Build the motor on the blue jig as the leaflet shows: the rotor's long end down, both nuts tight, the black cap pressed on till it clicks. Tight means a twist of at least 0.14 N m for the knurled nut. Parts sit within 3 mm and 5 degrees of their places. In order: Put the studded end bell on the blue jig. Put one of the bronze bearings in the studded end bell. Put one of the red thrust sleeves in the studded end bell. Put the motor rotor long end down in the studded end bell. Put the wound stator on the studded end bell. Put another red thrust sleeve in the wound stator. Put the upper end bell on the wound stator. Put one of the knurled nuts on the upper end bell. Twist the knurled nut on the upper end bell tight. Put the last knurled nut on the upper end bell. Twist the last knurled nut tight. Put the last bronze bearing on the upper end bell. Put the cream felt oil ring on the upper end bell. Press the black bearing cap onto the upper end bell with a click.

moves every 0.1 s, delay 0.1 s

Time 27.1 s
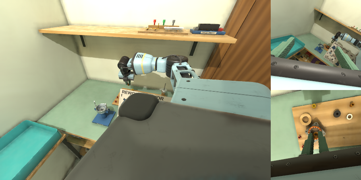C539 R481610410506595531598500481014e547549362 L404538183484506598596479517110e446602113 E439539

R468480464499495500500e485496502
R467483462500494499500
R467485462500494499500
R467487462500494500500
R467490462499494500500
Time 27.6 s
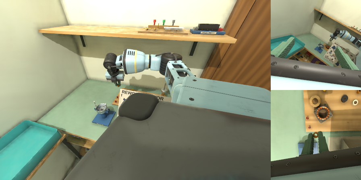C539 R463601390503595531600500491014e537548364 L403538183484506598596479517110e446602114 E439539

R466493461499494500500
R466497461500495500500e469498499
R467501462500495500500e468499498
R471506465500495500500e471502497
R477513472500496500500
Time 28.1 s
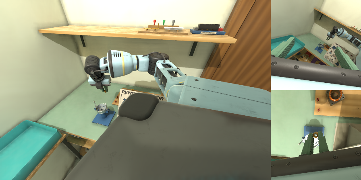C539 R445599369500595531600500502014e520548363 L403538183484506598596479517110e446602114 E439539

R485518481500497500500
R491525490499497500500
R495532496
R498541498
R500542499
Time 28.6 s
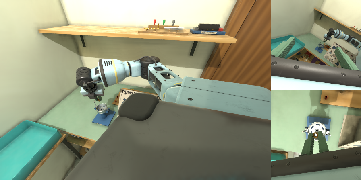C539 R439612362498595530600500506014e515555361 L403538183484506598596479517110e446602114 E439539

R500535500
R500521500
R500509500
hold
hold
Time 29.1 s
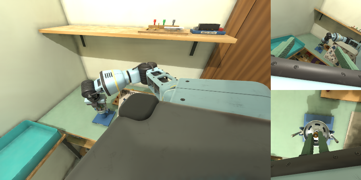C539 R439625362498595530600500507014e514559361 L403538183484506598596479517110e446602114 E439539

R500500500
R500502500
R500504501
R500506501
R500506501
R500506500
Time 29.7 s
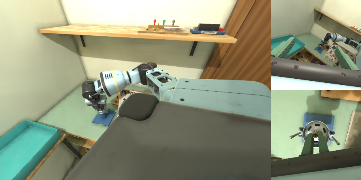C539 R439627362498595530600500506014e514560360 L403538183484506598596479517110e446602114 E439539

R500505500e499499500
R500506500e499499500
R500505500
R500506499
R500506500
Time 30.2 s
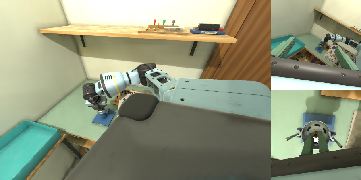C539 R439630362498595530600500506014e514560360 L403538183484506598596479517110e446602114 E439539

R500506500
R501505500
R501505500500500500500
R500500500
hold
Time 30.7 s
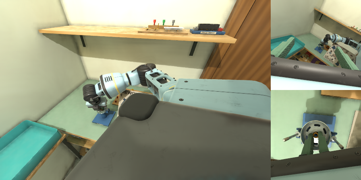C539 R439631362498595531600500506014e513561360 L403538183484506598596479517110e446602114 E439539

hold
hold
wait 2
R501500500500500500515
hold
R500500500
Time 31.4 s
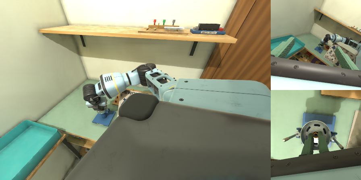C539 R439631362498595531600500506025e514561360 L403538183484506598596479517110e446602114 E439539

hold
R500494500
R500483500
R500469500
R499459499
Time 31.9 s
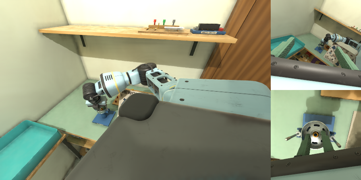C539 R439626362498595531600500507029e515558361 L403538183484506598596479517110e446602114 E439539

R500460500500497500500
R501469504500493500500
R504483511501486500500
R508498519501478500500
R511510524501474500500
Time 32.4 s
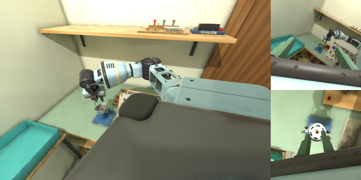C539 R440610365493595531598500522029e521553363 L403538183484506598596479517110e446602114 E439539

R512517526501472500500
R511520527501471501500e529500502
R511520526500471501500e526499501
R511520526501470501500
R512522526501470501500
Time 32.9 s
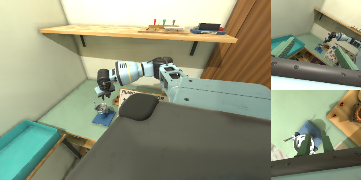C539 R446619379478595524573500568029e536553363 L404537183484506598596479517110e446602113 E439539

R512523525500470501500
R512522526500470501500
R512522526501471501500
R511522526501472501500
R510521523500473501500
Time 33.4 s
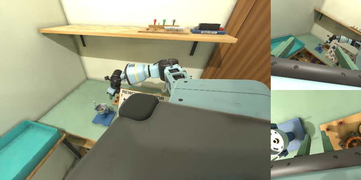C539 R453632393467594509527500596029e540557363 L404537183484506598596479517110e446602113 E439539

R508518518500476501500
R506513512501482501500
R502506505501490501500
hold
R500500500
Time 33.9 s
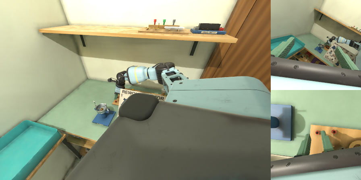C539 R456638400464593498496500600029e537560362 L404537183484506598596479517110e446602113 E439539

hold
R500505501
R499514501
R499520501
R499522500
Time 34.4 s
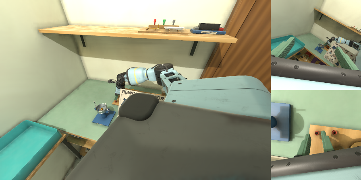C539 R456643400464593498496500600029e535563362 L404537183484506598596479517110e446602113 E439539

R500520500
R500516500
R501510501
hold
R500501500
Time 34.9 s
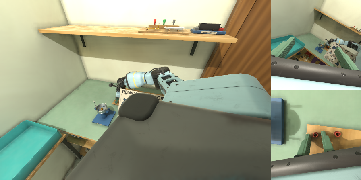C539 R456651400464593498496500600029e533566361 L404537183484506598596479517110e446602113 E439539

hold
hold
R500500500500500500478
hold
hold
hold
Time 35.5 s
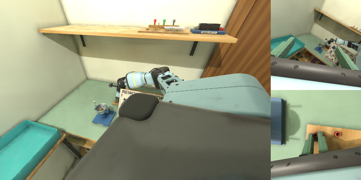C539 R456651400464593499496500600012e533566361 L404537183484506598596479517110e446602113 E439539

R500495500
R500484500500501500500
R499472498500504500500
R498466494500508500500e513479503
R495463487500513500500
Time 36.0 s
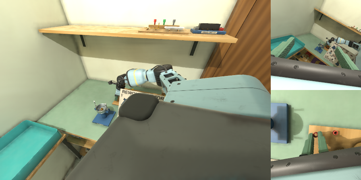C539 R455641399464593501502500600012e537561362 L404537183484506598596479517110e446602114 E439539

R491462479499519500500
R489465473499524499500
R487467471500527499500
R486471470500529500500
R486473469500530500500
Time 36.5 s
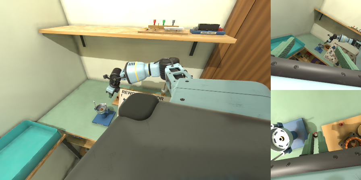C539 R449622386468593516544500590012e540553363 L403538183484506598596479517110e446602114 E439539

R486474468499530500500
R486476468499530500500
R486479468500530500500
R486481467500529500500
R487487470500527500500e465496498
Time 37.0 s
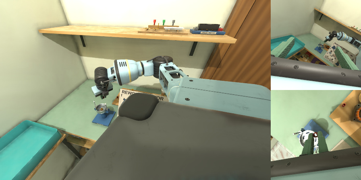C539 R441610368481593531585500553012e528552363 L403538183484506598596479517110e446602114 E439539

R491497478500522500500
R495510487500516500500
R498528495
R500539499
R501536500
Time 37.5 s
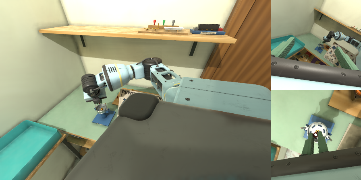C539 R439618362489593534595500532012e519556362 L403538183484506598596479517110e446602114 E439539

R501524500
R501511499
hold
R500500500
hold
R500501500
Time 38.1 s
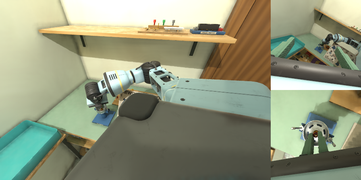C539 R439625362488593534595500532012e519558362 L403538183484506598596479517110e446602114 E439539

R499503500
R498505500
R499506500
R500506500
R500505500
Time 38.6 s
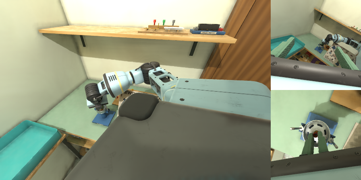C539 R439627362488593534595500532012e518559361 L403538183484506598596479517110e446602114 E439539

R500505500
R500506500
hold
R500500500
hold
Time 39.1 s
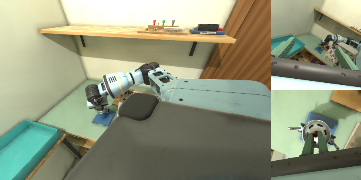C539 R438628362488593535595500532012e518560361 L403538183484506598596479517110e446602114 E439539

hold
hold
hold
hold
R500500501500501500515
R500500500500501500511
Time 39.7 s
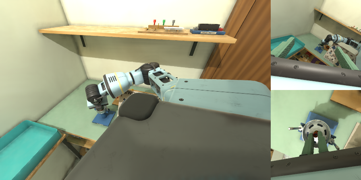C539 R439628362488593534595500532012e518560361 L403538183484506598596479517110e446602114 E439539

R500500500
hold
R500496500
R500488500
R500479500
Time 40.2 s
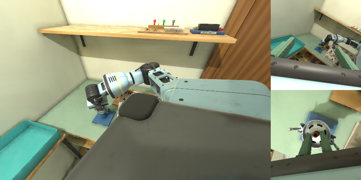C539 R439627362489593534595500531023e518559361 L403538183484506598596479517110e446602114 E439539

R500471500
R500467501
R500468500
R500476500
R500489500
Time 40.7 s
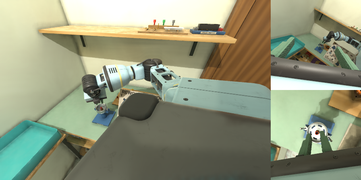C539 R438611362488593534595500531023e519554362 L403538183484506598596479517110e446602114 E439539

hold
hold
R501488501500500500539
R503475502
R509467503500501500500
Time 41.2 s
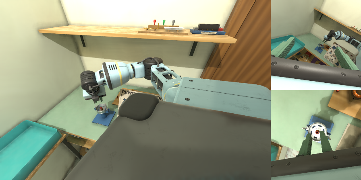C539 R439607362488593534595500531034e520552363 L403538183484506598596479517110e446602114 E439539

R516466505e515484503
R524468509499502500500
R532473512499502499500
R540480515500502499500
R545486517500503500500
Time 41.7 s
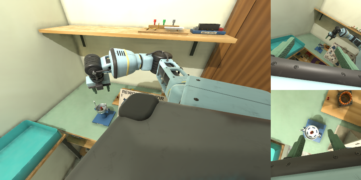C539 R451590367490593534596500529062e535545364 L404538183484506598596479517110e446602114 E439539

R547492517500503500500
R548496518499503500500
R549500519499503499500
R549502519500503499500
R549504519500503500500
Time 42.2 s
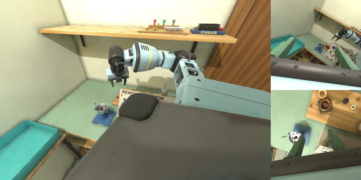C539 R477587376492594534597500524062e561545359 L403538183484506598596479517110e446602114 E439539

R550505519500503500500
R549506519500503500500
R548507518500503500500
R548509518499503499500e535501476
R549510519499503499500e533502475
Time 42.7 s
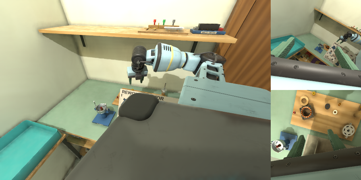C539 R504590386493594534598500518062e584544346 L403538183484506598596479517110e446602114 E439539

R548509519500504500500e529501475
R548510518500504500500e528500474
R547511518500503500500e523500476
R547510518500503500500e520500477
R547511518500503500500e517500479
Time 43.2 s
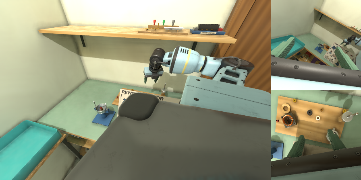C539 R529596396495594534599500512062e597545333 L403538183484506598596479517110e446602114 E439539

R547511518500503500500e514500482
R547510518500503500500e512501484
R544511516e509501487
R535510513500502500500e506501491
R525509510500503499500e503501495
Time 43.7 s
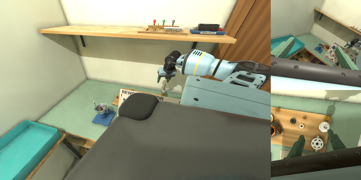C539 R554602405497594533600500508062e603545325 L403538183484506598596479517110e446602114 E439539

R512505506
R504502502
hold
hold
R497511499
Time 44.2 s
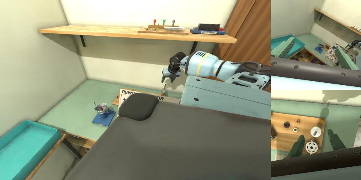C539 R559604407498594534600500505062e603545325 L403538183484506598596479517110e446602114 E439539

R495523500
R496530500
R499533500e498506503
R501531499e498507503
R501527500e497505504
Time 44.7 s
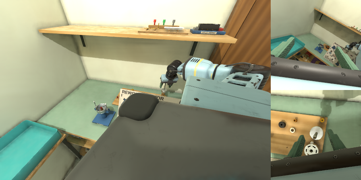C539 R558619407499594533600500505062e601547327 L403538183484506598596479517110e446602114 E439539

R500521500
R499515500
R500508500
hold
hold
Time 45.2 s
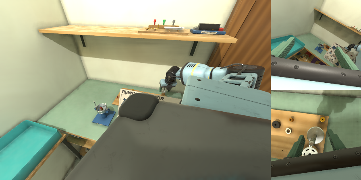C539 R558626407498594534600500505062e600548329 L404537183484506598596479517110e446602114 E439539

hold
R500500500500500500471
hold
hold
hold
hold
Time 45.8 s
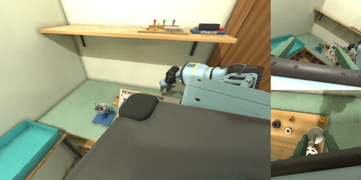C539 R558626407498594534600500505043e600548329 L404538183484506598596479517110e446602114 E439539

hold
R500493500
R500481500
R500466500e506497492
R499453500e506496492
R499447500e505494493
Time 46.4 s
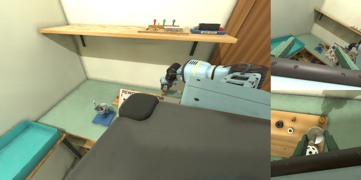C539 R558616407499594534600500505043e602547326 L403538183484506598596479517110e446602114 E439539

R499446500e503493495
R489457494500497500500e501495498
R471476485500493500500e499497502
R457490478500490500500e496498506
R452494477500490500500e493499510
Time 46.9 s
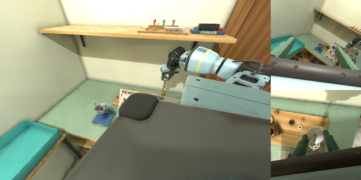C539 R549595403496594533599500512043e602544326 L403538183484506598596479517110e446602114 E439539

R451493477500491500500e490500514
R450491478500491501500e487500518
R449491478500490501500e483500521
R449491479500490500500e479500524
R449492479500491500500e477500525
